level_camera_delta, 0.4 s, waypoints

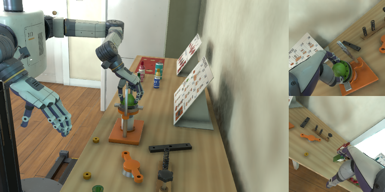R -236 367 648, 0 100 0, 99 0 -11, 96, tips 15 -12 123, 21 106 124, 4 106 125, -13 107 122, -28 104 102. L -33 469 1102, 1 100 1, -99 1 11, 45, tips 15 -15 124, 24 -74 125, 7 -75 125, -10 -43 56, -22 -42 51. Base. Camera 636, 2 38 93, 100 -7 0

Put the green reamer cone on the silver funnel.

R500500500 L499510499500500500485t502479496i499510498m500511497r500500500l501501501 B500500500
